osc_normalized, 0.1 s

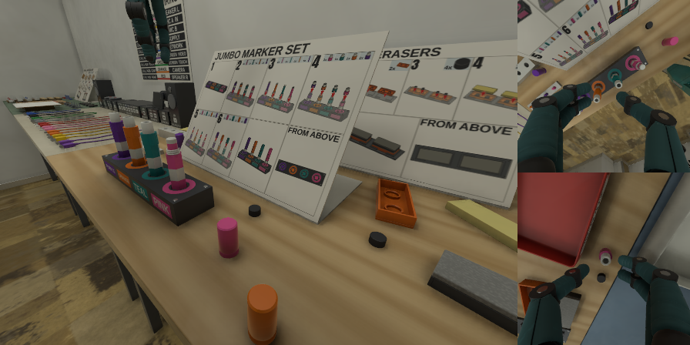R 626 -346 71, 0 0 -100, 41 -91 0, 40, tips 0 -29 145, 12 28 146, -12 28 146. L 370 449 242, 0 0 -100, -64 -77 0, 36, tips 0 27 145, 12 -26 147, -12 -26 147. Base. Head 40 25. Camera 174 59 205, 70 58 -42, 64 -77 0

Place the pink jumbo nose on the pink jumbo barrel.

[0.000, -0.004, -0.001, 0.000, -0.001, 0.263, 0.36, 0.000, 0.000, 0.000, 0.000, 0.000, 0.000, 0.000, 0.000, 0.000, 0.000, 0.000, 0.000, 0.000, 0.000, 0.000, 0.44, 0.000, 0.000, 0.000, 0.000, 0.000, 0.000, 0.000, 0.000, 0.000, 0.000, 0.000, 0.000, 0.000, 0.000]
